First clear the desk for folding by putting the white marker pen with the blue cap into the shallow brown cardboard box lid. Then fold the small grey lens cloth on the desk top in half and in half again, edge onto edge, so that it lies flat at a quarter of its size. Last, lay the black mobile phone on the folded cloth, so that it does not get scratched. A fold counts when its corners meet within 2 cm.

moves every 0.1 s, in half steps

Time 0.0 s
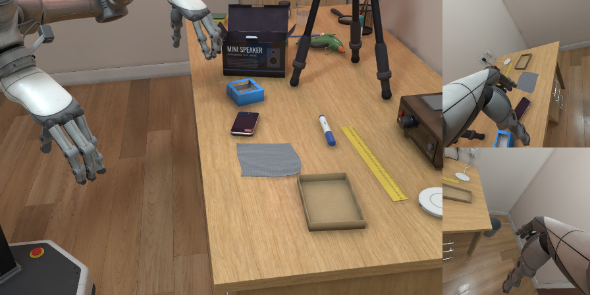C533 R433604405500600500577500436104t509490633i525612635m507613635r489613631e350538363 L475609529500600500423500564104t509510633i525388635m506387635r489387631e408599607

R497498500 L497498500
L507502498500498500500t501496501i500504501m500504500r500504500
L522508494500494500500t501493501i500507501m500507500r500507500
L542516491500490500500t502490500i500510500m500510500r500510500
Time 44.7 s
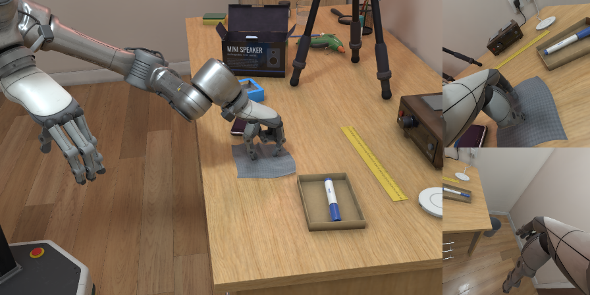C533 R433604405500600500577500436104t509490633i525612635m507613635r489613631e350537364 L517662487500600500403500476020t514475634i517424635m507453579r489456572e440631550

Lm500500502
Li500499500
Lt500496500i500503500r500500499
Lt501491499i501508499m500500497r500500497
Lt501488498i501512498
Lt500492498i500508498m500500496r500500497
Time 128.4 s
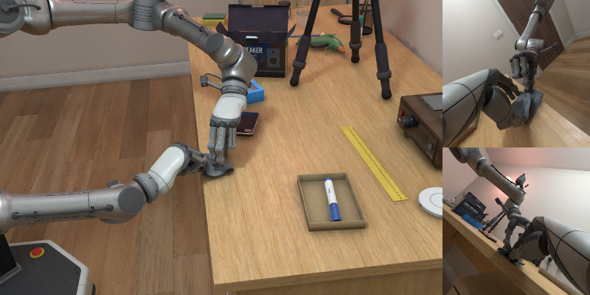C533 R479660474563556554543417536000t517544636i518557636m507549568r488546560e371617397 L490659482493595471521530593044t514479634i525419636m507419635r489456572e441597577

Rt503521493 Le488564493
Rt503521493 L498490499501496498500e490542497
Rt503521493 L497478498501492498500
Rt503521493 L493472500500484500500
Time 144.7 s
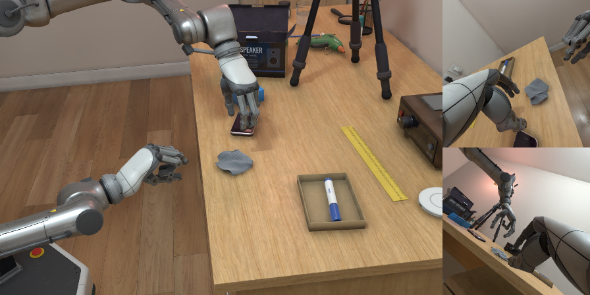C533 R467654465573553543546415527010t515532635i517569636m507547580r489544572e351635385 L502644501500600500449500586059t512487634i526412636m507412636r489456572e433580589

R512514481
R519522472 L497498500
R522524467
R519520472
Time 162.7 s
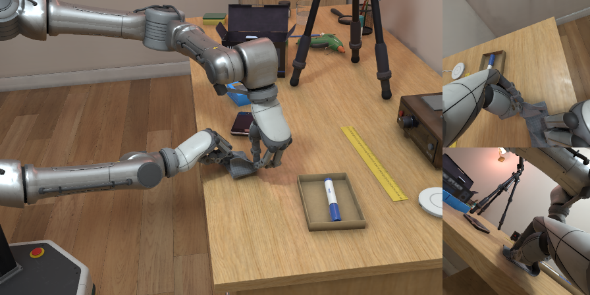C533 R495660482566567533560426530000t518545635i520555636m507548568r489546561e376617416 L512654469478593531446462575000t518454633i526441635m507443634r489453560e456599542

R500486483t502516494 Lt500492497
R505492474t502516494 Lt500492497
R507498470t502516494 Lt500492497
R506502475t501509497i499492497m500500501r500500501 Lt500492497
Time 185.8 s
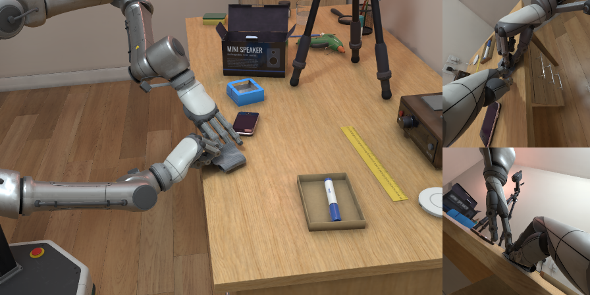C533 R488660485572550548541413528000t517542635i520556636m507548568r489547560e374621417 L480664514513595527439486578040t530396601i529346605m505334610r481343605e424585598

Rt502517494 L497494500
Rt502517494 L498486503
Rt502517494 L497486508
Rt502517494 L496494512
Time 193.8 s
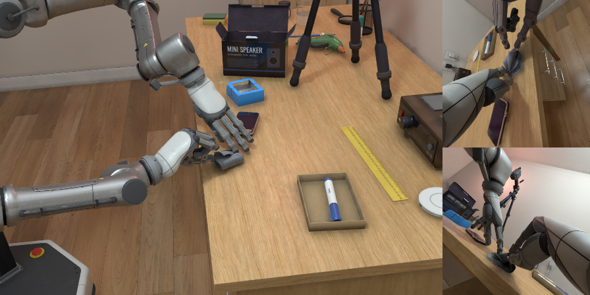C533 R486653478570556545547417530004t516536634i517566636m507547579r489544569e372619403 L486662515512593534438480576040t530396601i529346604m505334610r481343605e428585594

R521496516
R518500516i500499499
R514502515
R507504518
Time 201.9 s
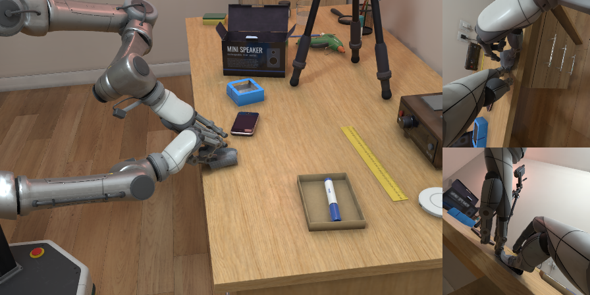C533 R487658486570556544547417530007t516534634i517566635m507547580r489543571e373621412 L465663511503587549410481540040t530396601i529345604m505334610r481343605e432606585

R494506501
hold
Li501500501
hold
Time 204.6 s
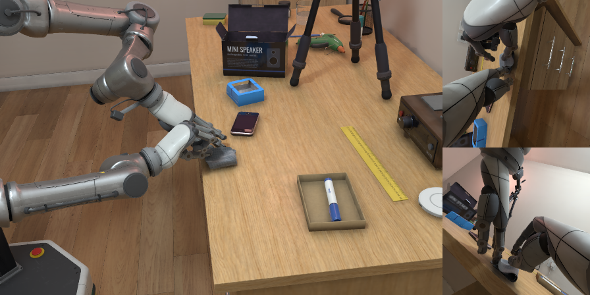C533 R484653484570556544547417530006t516534634i517566635m507547580r489543571e371622405 L464662508503587549410481540040t530396601i529346604m505334610r481343605e433609582

R471494488
R480496493 Li500499500
hold
hold
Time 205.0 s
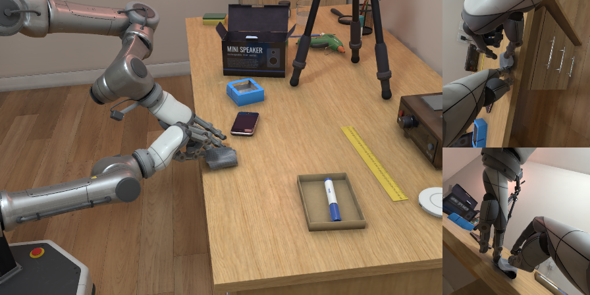C533 R481652482570556544547417530006t516534634i517566635m507547580r489543571e368625401 L464662508503587549410481540040t530396601i529344604m505334610r481343605e433609582

hold
R508496499501504498500
R520496497504510495500
R530496497503514492500
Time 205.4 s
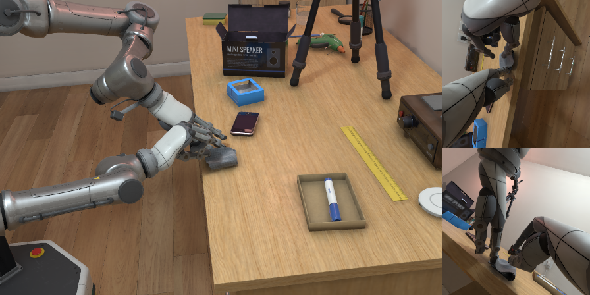C533 R484652482573554542547416527006t516534634i517566635m507547580r489543571e368626404 L464662508503587549410481540040t530396601i529345604m505334610r481343605e433609582

R534498495504516491500
R534498495504516491500
R528502496503514492500
R523508500501510496500
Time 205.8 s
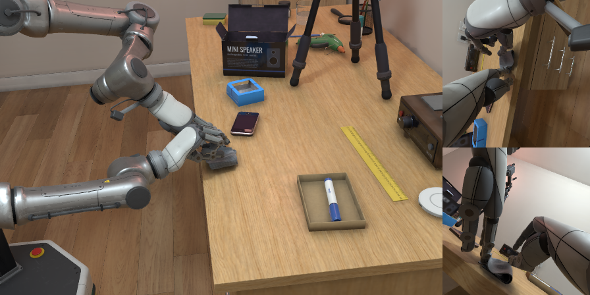C533 R491652481579549536545413521006t516534634i517566635m507547580r489543571e369628414 L464662509503587549410481540040t530396601i529345604m505334610r481343605e433609582

R517512500
R510510500
R501510498
R498510499
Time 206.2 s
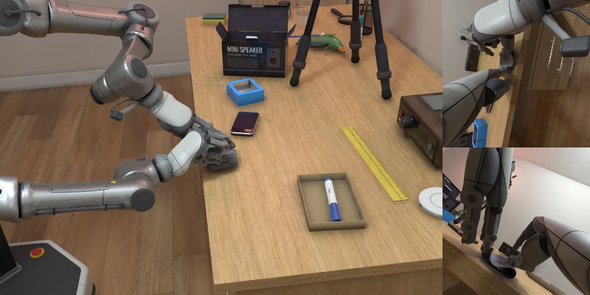C533 R494655481580548535544413520006t516534634i517566635m507547580r489543571e371626419 L464662509503587549410481540040t530396601i529344604m505334610r481343605e433609582

R497512500
R497512500
R496510499
hold
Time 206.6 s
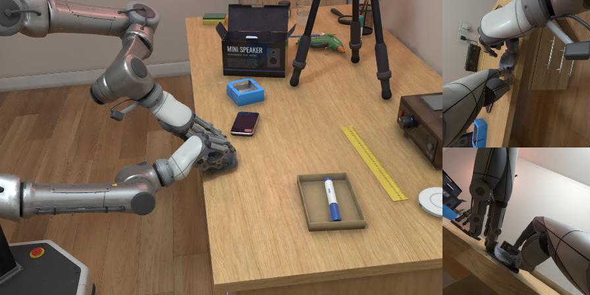C533 R494658481580548535544413520006t516535634i517566635m507547580r489543571e371626421 L464662509503587549410481540040t530396601i529345604m505334610r481343605e433609582

hold
hold
L497494500
L497490500
L496488505
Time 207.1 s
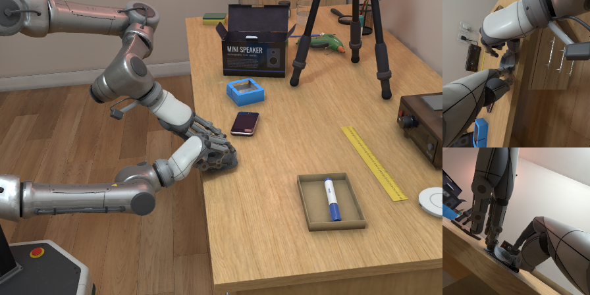C533 R494658481580549535544413520005t516535634i517566635m507547580r489543571e371626421 L464661509503587549410481540040t530396601i529345604m505334610r481343605e433609582

L497486510
L498484516
R497498500 L497484520
L500484523499506502500
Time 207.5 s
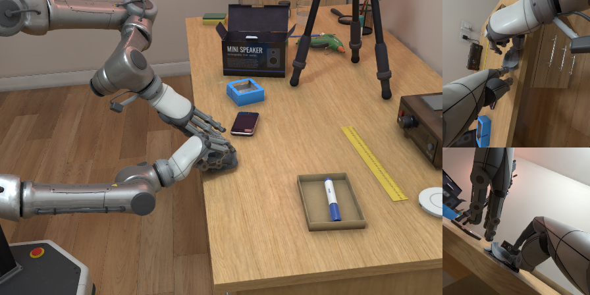C533 R494658481580549535544413520005t516535634i517566635m507547580r489543571e371626421 L464659512503587549410481540040t530396601i529345604m505334610r481343605e432604586

L506484525495514504500
Rt500499501 L514482531494522505500
L520478537491526506500
Re504496505 L519476539491528506500e467366540
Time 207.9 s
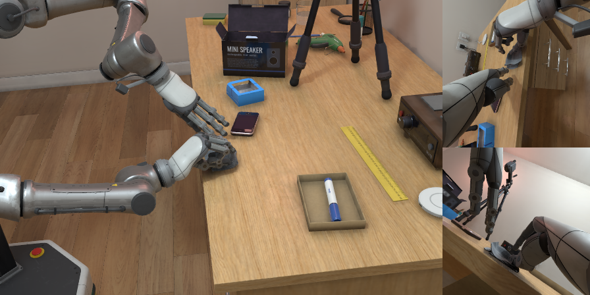C533 R494658481580549535544413520005t516535635i517566635m507547580r489543571e372626421 L468655519508590543419480556040t530396601i529345604m505334610r481343605e427587595

Rt500498500 L516476535492526504500e473362520
L512482527495520504500e480388507
L508488516495512504500e488424496
L504492508496506502500e494462495
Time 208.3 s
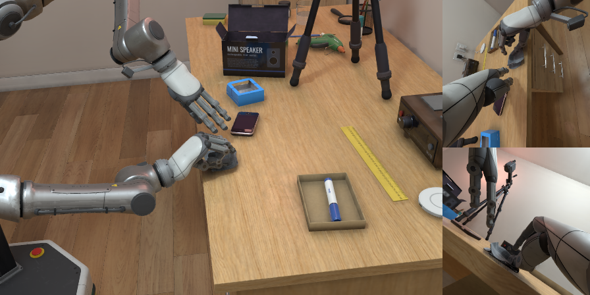C533 R494658481580548535544413520006t516534634i517566635m507547580r489543571e372626421 L471652524511592539428480567040t530396601i529345604m505334610r481343605e422563597

L500496503e498490499
hold
hold
R496498499
hold
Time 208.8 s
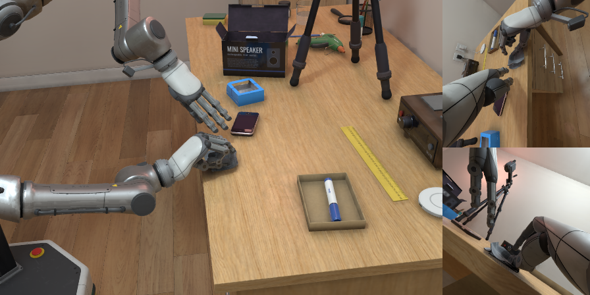C533 R494658481580549535544413520006t516535634i517566635m507547580r489543571e372626421 L471652524511592538428480567040t530396601i529345604m505334610r481343605e422561597

L504496498500504500500
L514494491500510503500
L525492486499512504500
L533490480498514506500
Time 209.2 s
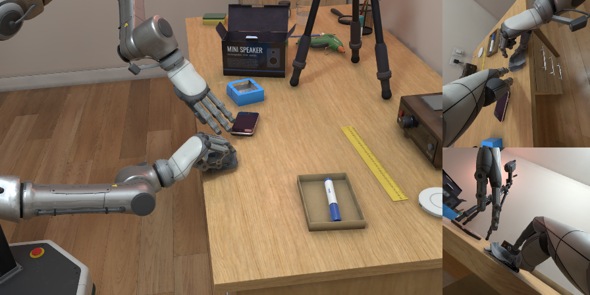C533 R494658481580549535544413520005t516535634i517566635m507547580r489543571e372627421 L476651521511592538434478572040t530396601i529345604m505334610r481343605e424559595

L534492471499512504500
L532496464
L524504465
L514512475503500500500
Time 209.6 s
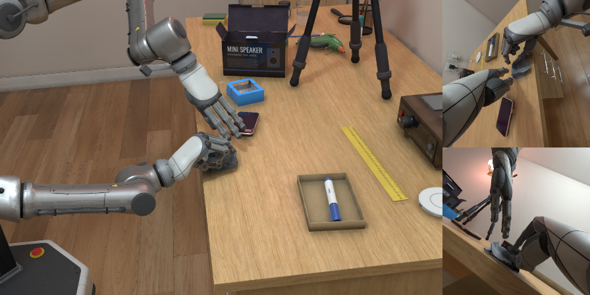C533 R494658481580549535544413520005t516535634i517566635m507547580r489543571e371627421 L482652515510592537437477574040t530396601i529345604m505334610r481343605e428574594

L505518486
L502520494
L501520498
Rt500498500 L502516501
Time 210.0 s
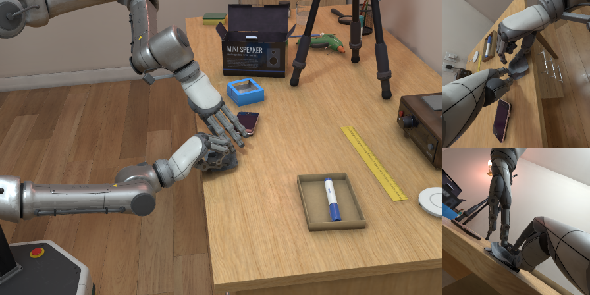C533 R494658481580549535544413520005t516535634i517566635m507547580r489543571e371627421 L483657513510592538437476574040t530396601i529345604m505334610r481343605e430582593

L503514502
L503512502
Rt500497501 L504512501
L504510501
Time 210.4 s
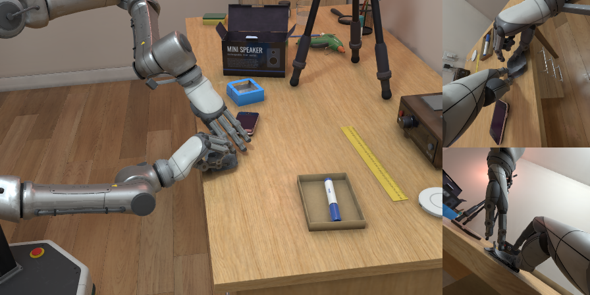C533 R494658481580549535544413520006t516535634i517566635m507547580r489543571e371627421 L485660514510592538437476574040t530396601i529345604m505334610r481343605e430585592

L503508502
hold
hold
hold
hold
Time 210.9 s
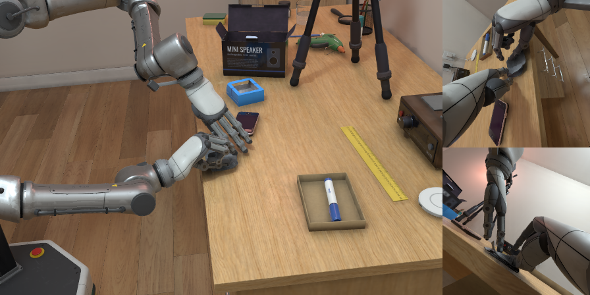C533 R494658481580549535544413520006t516534634i517566635m507547580r489543571e371627421 L485661514511592538437477574040t530396601i529345604m505334610r481343605e430586592

R496488499
R496480499500500503500
R488480503499498504500t500499500
R477482508498496503500t500501499
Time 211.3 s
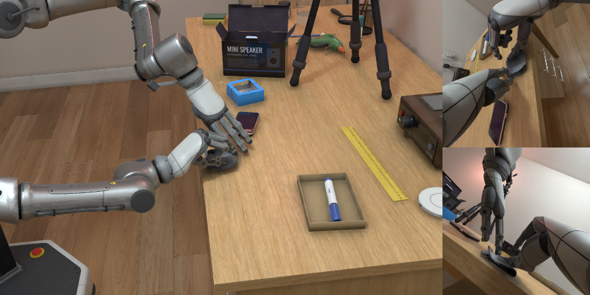C533 R494656481579550535546413520008t516532635i517566635m507547580r489543571e371627418 L485661514511592538437476574040t530396601i529345604m505334610r481343605e430586592

R468488513498494503500t500502499
R464494515499492504500t500502500
R471500516499494504500
R480504517
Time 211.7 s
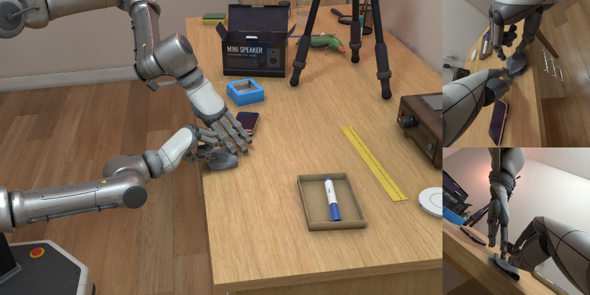C533 R487655484576553537548415523006t516534634i517566635m507547580r489543571e367631413 L485661514511592538437476574040t530396601i529345604m505334610r481343605e430586592

R487506518
R490504517
R492502517
R492500517
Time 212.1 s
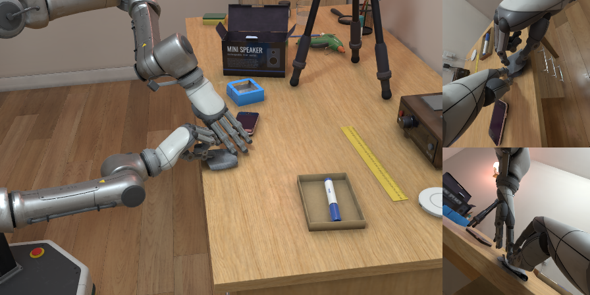C533 R485657488576553537548415524006t516535635i517566635m507547580r489543571e366633415 L485661514511592538437476574040t530396601i529345604m505334610r481343605e430586592

R491500518
R492500517
R493502512
R494502511
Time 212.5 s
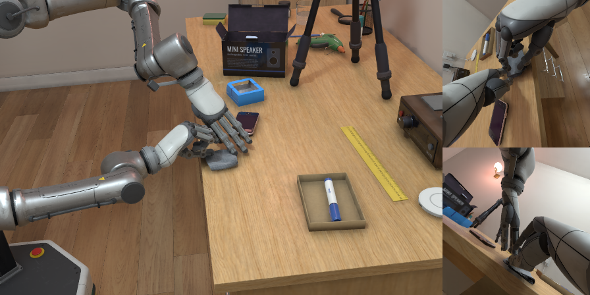C533 R484657491576553538548415524006t516535635i517566635m507547580r489543571e365635418 L485661514511592538437477574040t530396601i529345604m505334610r481343605e430586592

R495500506
hold
hold
R496490502t500502500i500499500
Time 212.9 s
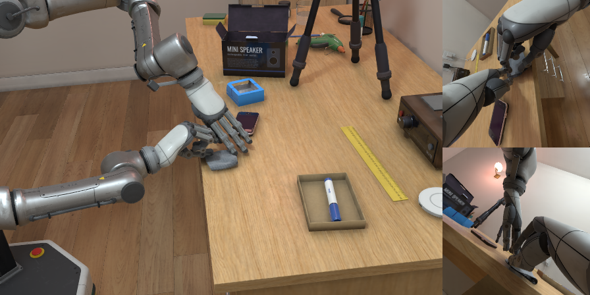C533 R484658492576553537548415524006t516535635i517566635m507547580r489543571e365636418 L485661514511592538437476574040t530396601i529345604m505334610r481343605e430586592

R496482505t501505500i500496500
R494480508t501505500
R493486510498500503500t501505500i501496500
R489496514497500508500t501505500i501496500
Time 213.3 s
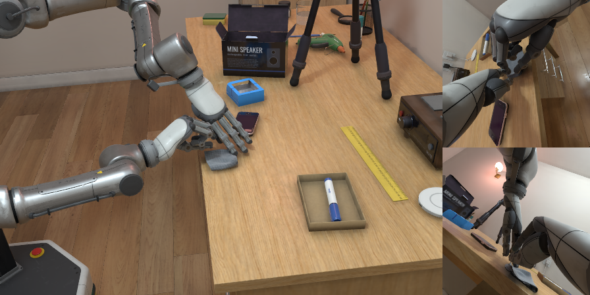C533 R484655494575554537549416524000t517540635i517562635m507547580r489543571e364637419 L485661514511592538437476574040t530396601i529345604m505334610r481343605e430586592

R490502517494500511500t501505500i501496500
R492506514t501505500i500496500
R494506508498500503500i500496500
Rt500502499i500498499
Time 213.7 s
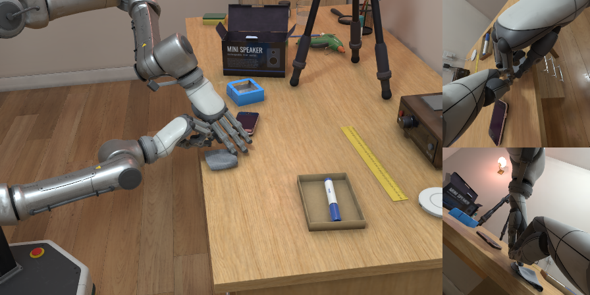C533 R482657497572559536553420527000t517544635i518558636m507547580r489543571e363638421 L485661514511592538437476574040t530396601i529345604m505334610r481343605e430586592

Rt501508497i501492497m500500499r500500499
Rt501514495i502487495m500500496r500500497
Rt502516495i503485495
R498498499t502515495m500500496r500500497
R500502497500496500500t501515495m500500497r500500497
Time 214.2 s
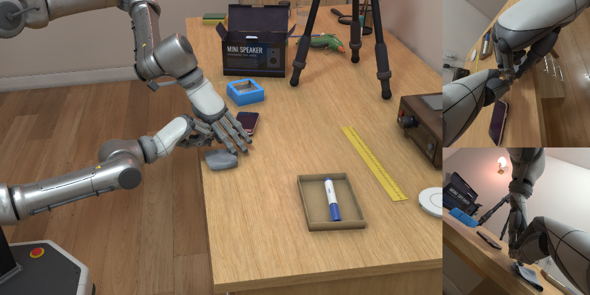C533 R482657497572559536553420527000t518546634i519557636m507547576r489543568e363638421 L485661514511592538437477574040t530396601i529345604m505334610r481343605e430586592

R503506492499494502500t501515494m500500497r500500497
R507506490499494502500t502515495i501485494m500500497r500500497
R507506490500494500500t502515495m500500497r500501497
R503506492500494500500t501515495m500500497r500501497
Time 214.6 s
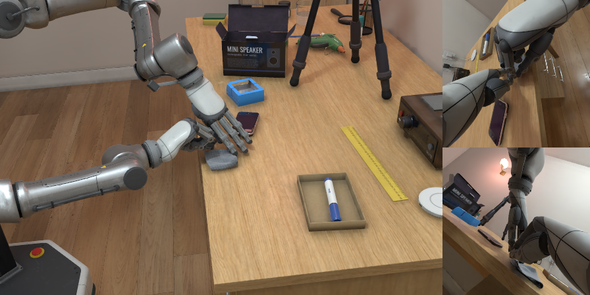C533 R484659495570560539552420529000t518546635i518557636m507547572r489544564e368631417 L485661514511592538437476574040t530396601i529345604m505334610r481343605e430586592

R502506494t501513495i501486495m500500497r500501497
R502506497t501515494i502485494m500501497r500501498
R501506498t502516494r500501498
Rt502516494r500501499
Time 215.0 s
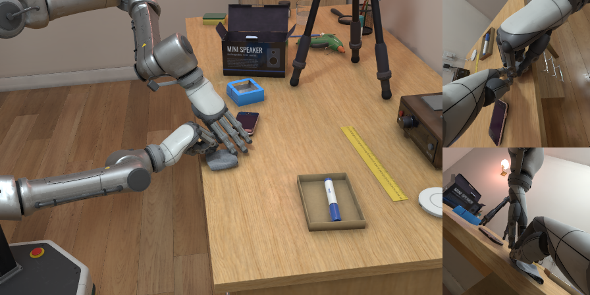C533 R485660494569560540552420530000t518546635i518557636m507548569r489545561e370629417 L485661514511592538437477574040t530396601i529345604m505334610r481343605e430586592

Rt502516494i503485494m500501499r500501499
Rt502516494
Rt502516494
Rt502516494
Rt502516494
Rt501516494
Rt501516494
Rt501516494
Rt501516494
Rt501516494
Rt501516494
Rt501516494
Rt501516494
Rt501516494
Rt501516494
Rt501516494
Rt501516494
Rt501516494
R498498496t501516494
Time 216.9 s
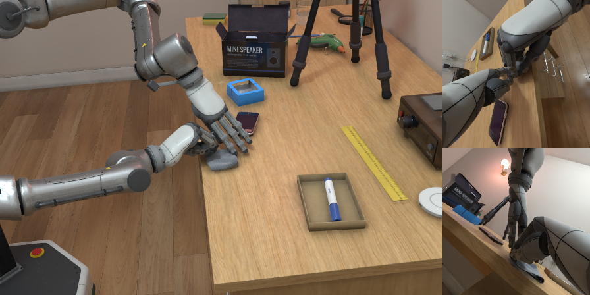C533 R485661494569560540552420530000t518546635i519557636m507549568r489546560e370629417 L485661514511592538437476574040t530396601i529345604m505334610r481343605e430586592

R499498494t501516494
R499498494t501516494
R497500498t501516494
R496502499t501516494
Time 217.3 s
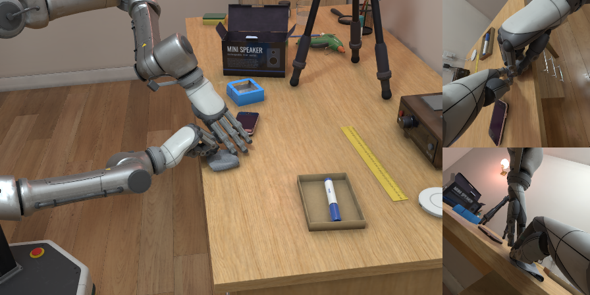C533 R485661493569560539552420530000t518546635i519557636m507549568r489546560e370628417 L485661514511592538437476574040t530396601i529345604m505334610r481343605e430586592

R497502500t501516494
Rt501516494 L500496500
Rt501515494 L503496502
Rt501515494 L504496501
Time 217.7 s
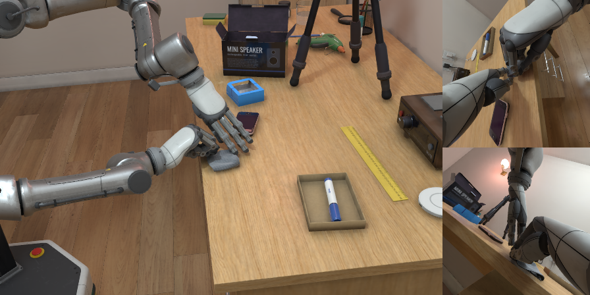C533 R486662493569560540552420530000t518547634i519557636m507549568r489546560e370628417 L486661514511592538437476574040t530396601i529345604m505334610r481343605e430586592

Rt501515495 L504498501
Rt501515495 L504498501
Rt501515495 L503498502
Rt501515494
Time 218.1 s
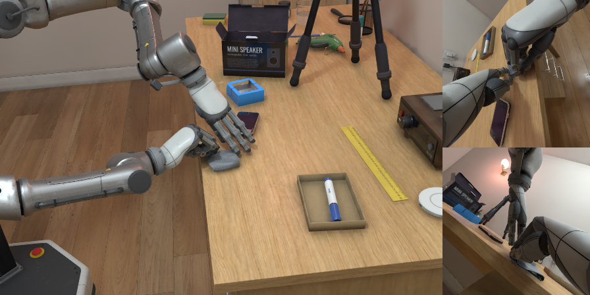C533 R486662493569560540552420530000t518547635i519558636m507549568r489546560e370628417 L487661515511592538437476574040t530396601i529345604m505334610r481343605e430586592

Rt501515494
Rt501515494
Rt501515494
Rt501515494
Rt501515495
Rt501515495
Rt501515495
Rt501515494
Rt501515494i501483494
Rt501515494
Rt501515494
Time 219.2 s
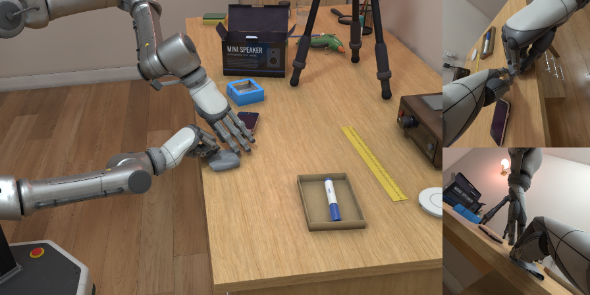C533 R486662493569560540552420530000t518547635i517558636m507549568r489546560e370628417 L487661515511592538437476574040t530396601i529345604m505334610r481343605e430586592

Rt501515494
Rt502516494
Rt502516494
Rt502516494
Rt502516494
Rt502516494
Rt502516494
Rt502516494
Rt502516494
Rt502516494
Rt502516494
Rt502516494
Rt502516494
Rt502516494
Rt502516494
Rt502516494
Rt502516494
Rt502516494
Rt502516494
Rt502516494
Rt502516494
Rt502516494
Rt502516494
Rt502516494
R494496501t502516494
R490492503t502516494
R487486500t502516494
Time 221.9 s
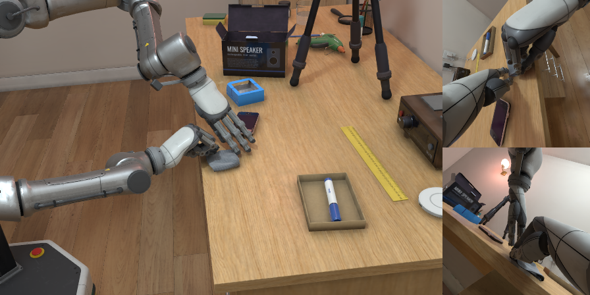C533 R485661493569560539552420530000t518546635i518557636m507549568r489546560e369629417 L487661515511592538437476574040t530396601i529345604m505334610r481343605e430586592

R484482498t502516494
R480476493t502516494
R478476486t502516494
R476478475t502517494
